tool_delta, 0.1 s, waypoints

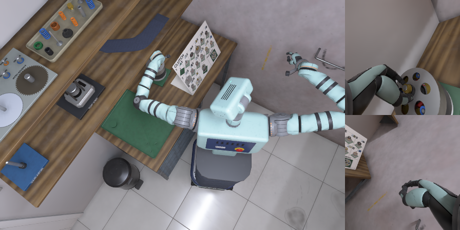R 564 1188 736, 1 97 26, 3 -26 97, 0, tips 28 65 80, 24 92 102, 4 34 54. L -238 1369 894, 0 100 0, 61 0 -79, 14, tips 12 -20 105, 13 -58 105, 6 -36 62. Base. Camera 2351, -8 93 35, 100 8 0

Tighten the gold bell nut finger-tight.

R500500500500501500500t500500500i500500500m500500500 L502500500501500453501t499500500i500500500m500499499
